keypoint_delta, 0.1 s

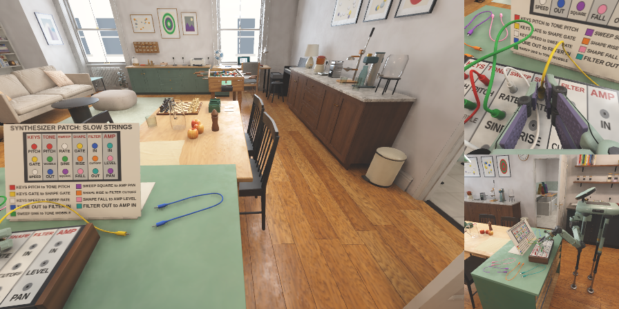R -538 392 270, -29 62 72, 93 0 38, 11. Base. Head -1 31. Camera 490, 0 51 86, 100 0 0

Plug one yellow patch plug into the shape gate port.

R496494509516520488496520480 B500500500
